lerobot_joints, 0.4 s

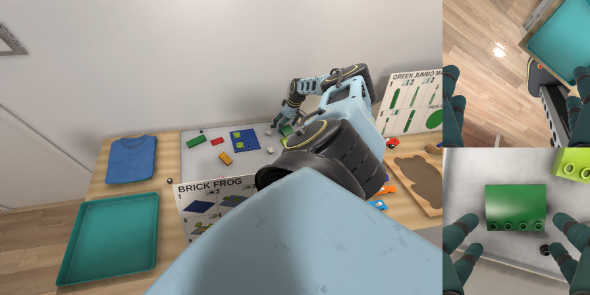R joints 30 83 -76 47 122 -53 -121, 259 -709 34, 0 0 -100, 29 96 0, 75, tips 19 -46 131, 19 45 132, -19 46 131, -19 -47 132. L joints 78 64 -54 100 -91 115 -56, 456 340 370, 0 0 -100, 0 -100 0, 112, tips 19 66 131, 19 -66 131, -19 -66 131, -19 66 131. Torso joints 727. Base. Head -48 55. Camera 101 -55 677, 38 -43 -82, -74 -67 0
{"right_j1.pos": 29.7, "right_j2.pos": 82.9, "right_j3.pos": -76.5, "right_j4.pos": 46.6, "right_j5.pos": 121.5, "right_j6.pos": -53.1, "right_j7.pos": -121.0, "right_grip.pos": 67, "right_thumb_x.pos": 18.5, "right_thumb_y.pos": -46.1, "right_thumb_z.pos": 131.4, "right_index_x.pos": 18.6, "right_index_y.pos": 45.4, "right_index_z.pos": 131.6, "right_middle_x.pos": -18.6, "right_middle_y.pos": 45.8, "right_middle_z.pos": 131.4, "right_ring_x.pos": -18.6, "right_ring_y.pos": -46.6, "right_ring_z.pos": 131.9, "left_j1.pos": 77.9, "left_j2.pos": 64.3, "left_j3.pos": -54.4, "left_j4.pos": 100.3, "left_j5.pos": -90.9, "left_j6.pos": 115.1, "left_j7.pos": -55.8, "left_grip.pos": 100, "left_thumb_x.pos": 18.6, "left_thumb_y.pos": 66.1, "left_thumb_z.pos": 131.0, "left_index_x.pos": 18.6, "left_index_y.pos": -66.1, "left_index_z.pos": 131.0, "left_middle_x.pos": -18.6, "left_middle_y.pos": -66.1, "left_middle_z.pos": 131.0, "left_ring_x.pos": -18.6, "left_ring_y.pos": 66.1, "left_ring_z.pos": 131.0, "t1.pos": 727.3, "forward.pos": 0.0, "left.pos": 0.0, "turn_left.pos": 0.0, "pan.pos": -48.0, "tilt.pos": 54.9}

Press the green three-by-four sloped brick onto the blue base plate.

{"right_j1.pos": 29.2, "right_j2.pos": 81.1, "right_j3.pos": -76.4, "right_j4.pos": 44.5, "right_j5.pos": 121.9, "right_j6.pos": -52.7, "right_j7.pos": -121.8, "right_grip.pos": 39, "right_thumb_x.pos": 18.5, "right_thumb_y.pos": -23.1, "right_thumb_z.pos": 128.5, "right_index_x.pos": 18.6, "right_index_y.pos": 14.2, "right_index_z.pos": 126.6, "right_middle_x.pos": -18.6, "right_middle_y.pos": 13.4, "right_middle_z.pos": 126.8, "right_ring_x.pos": -18.6, "right_ring_y.pos": -15.9, "right_ring_z.pos": 127.9, "left_j1.pos": 77.9, "left_j2.pos": 64.2, "left_j3.pos": -54.4, "left_j4.pos": 100.4, "left_j5.pos": -90.9, "left_j6.pos": 115.1, "left_j7.pos": -55.7, "left_grip.pos": 100, "left_thumb_x.pos": 18.6, "left_thumb_y.pos": 66.1, "left_thumb_z.pos": 131.0, "left_index_x.pos": 18.6, "left_index_y.pos": -66.1, "left_index_z.pos": 131.0, "left_middle_x.pos": -18.6, "left_middle_y.pos": -66.1, "left_middle_z.pos": 131.0, "left_ring_x.pos": -18.6, "left_ring_y.pos": 66.1, "left_ring_z.pos": 131.0, "t1.pos": 727.4, "forward.pos": 0.0, "left.pos": -0.1, "turn_left.pos": 0.0, "pan.pos": -47.9, "tilt.pos": 54.9}
